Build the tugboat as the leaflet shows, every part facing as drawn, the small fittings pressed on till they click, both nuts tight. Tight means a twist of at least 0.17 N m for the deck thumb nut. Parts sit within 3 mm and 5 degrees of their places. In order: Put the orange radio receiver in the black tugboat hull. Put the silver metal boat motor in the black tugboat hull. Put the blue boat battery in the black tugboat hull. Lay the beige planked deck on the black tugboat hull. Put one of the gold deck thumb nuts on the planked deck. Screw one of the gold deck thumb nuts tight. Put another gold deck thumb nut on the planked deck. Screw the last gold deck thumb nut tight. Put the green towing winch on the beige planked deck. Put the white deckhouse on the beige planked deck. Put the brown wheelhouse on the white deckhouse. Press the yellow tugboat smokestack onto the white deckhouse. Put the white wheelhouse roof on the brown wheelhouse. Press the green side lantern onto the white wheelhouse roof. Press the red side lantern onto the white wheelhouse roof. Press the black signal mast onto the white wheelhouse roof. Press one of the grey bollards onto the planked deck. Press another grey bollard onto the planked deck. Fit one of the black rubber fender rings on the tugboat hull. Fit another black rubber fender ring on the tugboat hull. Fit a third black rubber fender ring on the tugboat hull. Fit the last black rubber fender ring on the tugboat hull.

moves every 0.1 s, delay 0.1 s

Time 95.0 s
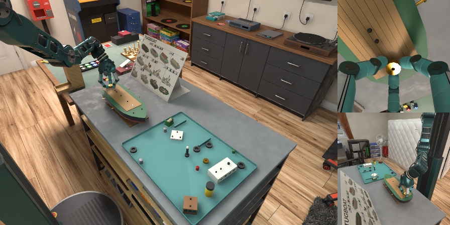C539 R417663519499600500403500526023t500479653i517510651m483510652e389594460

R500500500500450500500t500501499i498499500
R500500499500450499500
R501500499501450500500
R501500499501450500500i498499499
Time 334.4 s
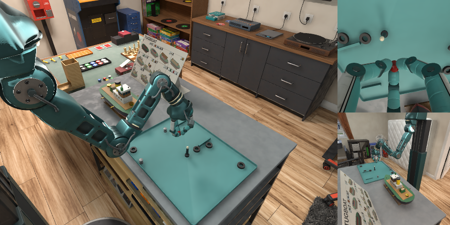C539 R507651414501600500400501509008t500488652i511507652m490506652e450636383

R459484551500487501500
R458484551500487501500
R458484551501487501500
R458484550501487501500
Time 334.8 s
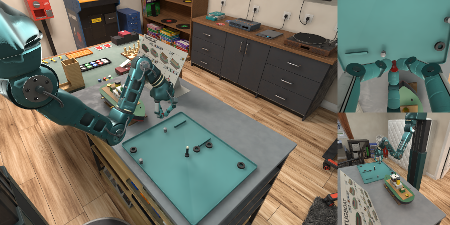C539 R492645433501600499400501493008t500488652i511507652m490506652e447634392

R458484550500487501500
R458483550500487501500
R459483551501487500500
R459484550501487500500
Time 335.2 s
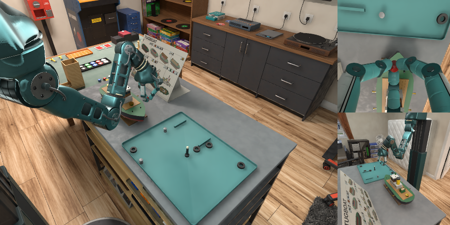C539 R472637457501600500404501472008t500488652i511507652m490506652e439626409

R458484550501488501500
R458483550501488501500
R460486549501487500500
R466501541501487500500
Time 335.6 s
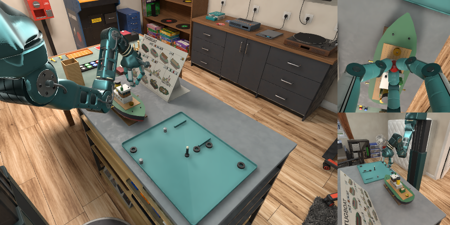C539 R455631478501600500411500455008t500488652i511507652m490506652e431616421

R475516530500487500500
R487523516500491501500
R497521505501495501500
R501513499
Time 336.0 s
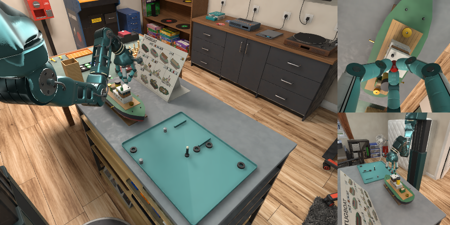C539 R448637487500600499417499444008t500488652i511507652m490506652e427615423

R502505498501499500500
hold
hold
R501504501
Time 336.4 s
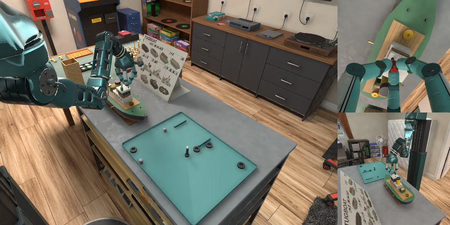C539 R449639486500600500418500443008t500488652i511507652m490506652e427617421

R502507502500501500500
R502509501
R501509500
R500508500
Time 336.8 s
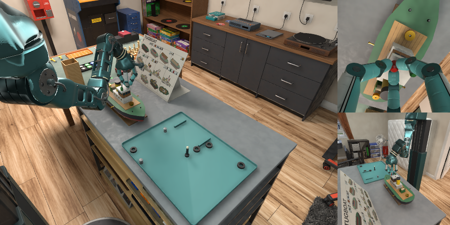C539 R449642487500600500418500443008t500488652i511507652m490506652e427617420

R500506500
R499504500
hold
R500503500500500500500
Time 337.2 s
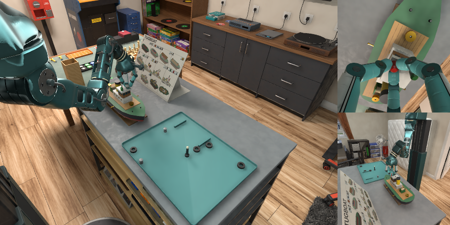C539 R449644487500600500418500443008t500488652i511507652m490506652e427618420

hold
Rt500508496i489493494m512493493
R500502500t500503499i496498498m504498498
R500501500t500499500i501500500m499500500
Rt500499500i501501500
Rt500498500i501501500m499501500
Rt500498500i502501500m498501500
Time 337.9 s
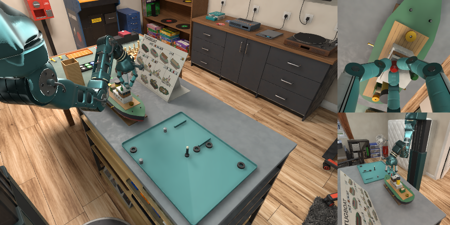C539 R449644487500600501418500443012t500486652i513508652m488507652e427619420

Rt500494500i505503500m494503500
Rt500493500i507504500m493504500
Rt500494500i505503500
hold
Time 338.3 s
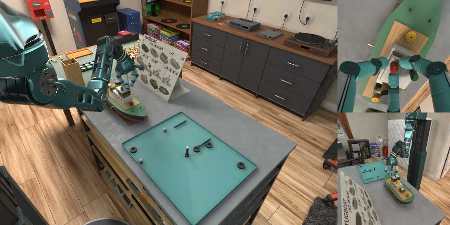C539 R449644487500600500418500443023t500480652i518510652m483510652e427619419

R500498500
R500492500t500499500
R501484499t500502500i499499500m502499500
R505477494500503500500t500503500i497498500m503498500
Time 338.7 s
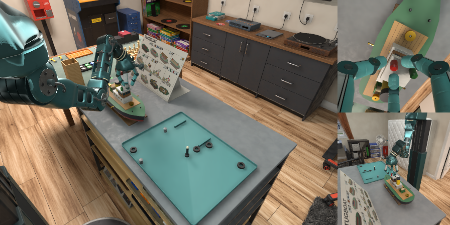C539 R449642487500600500418500443028t500478652i519511652m481511652e427618420

R512476486500507500500
R525489472500511500500t500503499i497498499m504498498
R537506460499514500500t500501500i499500500m501499500
R543516452499515500500t500502499i497498499m504498498
